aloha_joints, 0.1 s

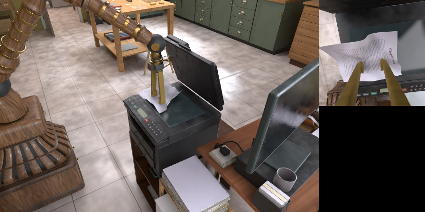R joints 33 39 86 0 56 -34, 822 -520 863, 0 0 -100, 1 -100 0, 70. Camera 311 -1480 1585, 38 71 -59, 87 -49 -3
[0.576, 0.675, 1.496, 0.000, 0.971, -0.588, 0.50]

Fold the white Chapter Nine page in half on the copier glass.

[0.572, 0.694, 1.500, 0.000, 0.947, -0.584, 0.64]
